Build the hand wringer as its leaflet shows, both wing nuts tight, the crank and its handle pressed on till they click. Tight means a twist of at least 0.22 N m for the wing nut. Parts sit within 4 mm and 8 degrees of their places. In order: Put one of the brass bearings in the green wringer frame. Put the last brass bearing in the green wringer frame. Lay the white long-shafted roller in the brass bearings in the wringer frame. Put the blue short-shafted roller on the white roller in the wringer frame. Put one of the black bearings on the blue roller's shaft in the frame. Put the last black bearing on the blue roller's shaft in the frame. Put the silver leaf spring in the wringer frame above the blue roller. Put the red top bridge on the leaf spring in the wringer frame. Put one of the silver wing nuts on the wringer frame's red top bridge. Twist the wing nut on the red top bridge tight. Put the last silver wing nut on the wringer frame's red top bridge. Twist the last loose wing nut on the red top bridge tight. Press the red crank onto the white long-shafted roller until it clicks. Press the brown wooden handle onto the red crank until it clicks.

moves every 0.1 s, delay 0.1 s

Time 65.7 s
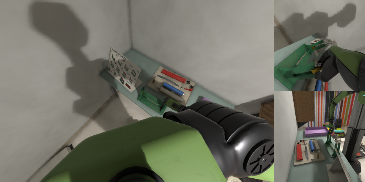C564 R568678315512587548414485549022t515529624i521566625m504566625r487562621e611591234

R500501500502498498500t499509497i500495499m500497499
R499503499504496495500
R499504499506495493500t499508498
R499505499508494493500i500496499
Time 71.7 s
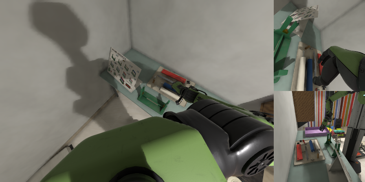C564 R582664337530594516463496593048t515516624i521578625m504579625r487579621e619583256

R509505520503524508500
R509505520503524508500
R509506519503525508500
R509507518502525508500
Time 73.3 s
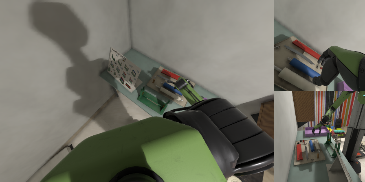C564 R591674355506600504557493582048t515516624i521578625m504579625r487579621e598610263

R500500500t500487502i501512502m501510501r500483492
Rt500479500i502521500m502520501r501467475
Rt501479498i502520498m502523500r502468457
Rt501486497i502513497m501517499r499480460
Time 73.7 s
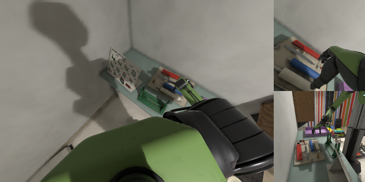C564 R591674355506600504557493582083t514497625i523597627m505594627r490551603e598610264

Rr501495477
Rr501499489
Rr501500494
Rr501500496
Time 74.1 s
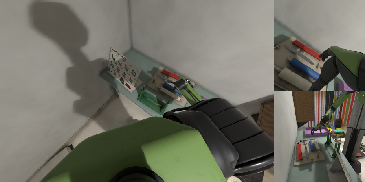C564 R591674355506600504557493582096t515488623i524604625m506606626r489540569e598610263

R500501500
R500505500e500505500
R500512500e501513500
R500520500e500520500
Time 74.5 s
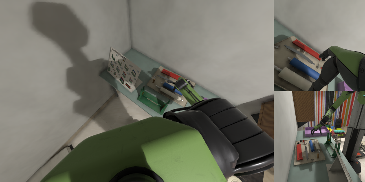C564 R591674355506600504557493582096t516488623i524604625m506606626r490540566e598610264

R499526500e498523500
R499527500e497524500
R499524500e499523500
R500522500e500522500
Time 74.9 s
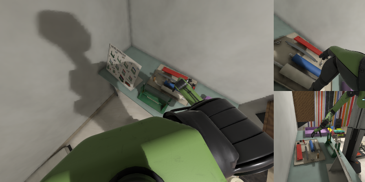C564 R591675355506600504557494582096t516488623i524604625m506606626r490540566e597610263

R500522499e500522500
R500522499e500521500
R499519500e501521500
R499513500e502517500
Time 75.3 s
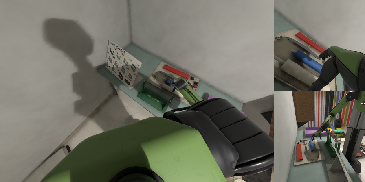C564 R591675355506600504557493582096t516488623i524604625m506606626r490540566e598609263

hold
R500501500
hold
hold
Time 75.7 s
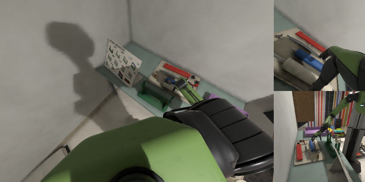C564 R591674355506600504557493582096t516488623i524604625m506606626r490540566e598610263

hold
hold
hold
hold
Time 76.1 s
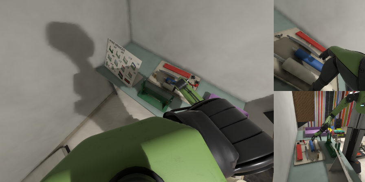C564 R591674355506600504557493582096t516488623i524604625m506606626r490540566e598610263

hold
hold
hold
hold
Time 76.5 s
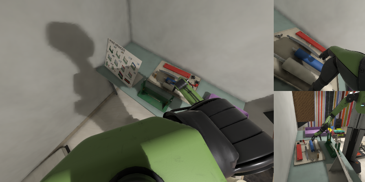C564 R591674355506600504557493582096t516488623i524604625m506606626r490540566e598610263

hold
hold
hold
hold
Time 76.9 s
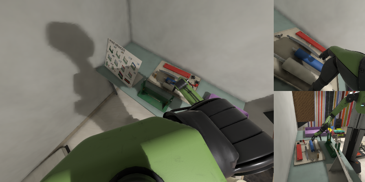C564 R591674355506600504557493582096t516488623i524604625m506606626r490540566e598610263

hold
hold
hold
hold
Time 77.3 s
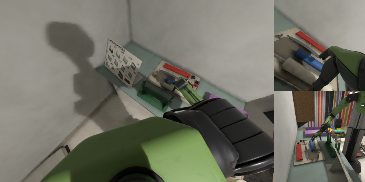C564 R591674355506600504557493582096t516488623i524604625m506606626r490540566e598610263

hold
hold
hold
hold
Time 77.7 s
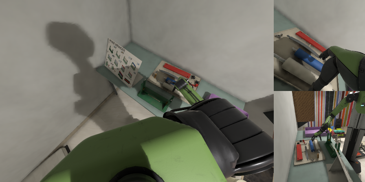C564 R591674355506600504557493582096t516488623i524604625m506606626r490540566e598610263

hold
hold
hold
hold
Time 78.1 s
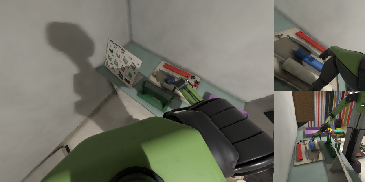C564 R591674355506600504557493582096t516488623i524604625m506606626r490540566e598610263

hold
hold
hold
hold
